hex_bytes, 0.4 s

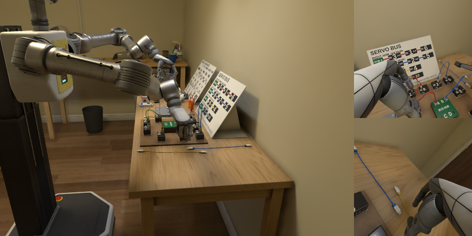R 37 470 1005, 0 100 0, 48 0 -88, 13, tips 16 30 122, 18 72 123, 7 47 80, -11 43 71. L -51 274 1325, 5 91 -42, -99 0 -12, 15, tips 16 -28 122, 18 -73 123, 7 -47 80, -11 -44 71. Base. Camera 1285, 0 35 94, 100 -1 0

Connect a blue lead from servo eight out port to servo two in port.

8228188338047FA814DF68008008008008008008008008008008008008088017FF800800800DA0800800800800800800800800800800800800800800800
